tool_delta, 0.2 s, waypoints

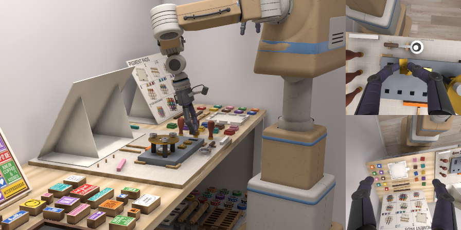R 317 139 2069, 0 100 0, -56 0 -83, 126, tips 0 -74 146, 0 74 147. L 77 453 1680, 28 96 -8, -26 0 -96, 13, tips 0 15 146, 0 -14 146. Base. Camera 540, 0 23 97, 100 -1 0

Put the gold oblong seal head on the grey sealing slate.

R500499500 L488467498497501511488t500489496i500516493 B500500500
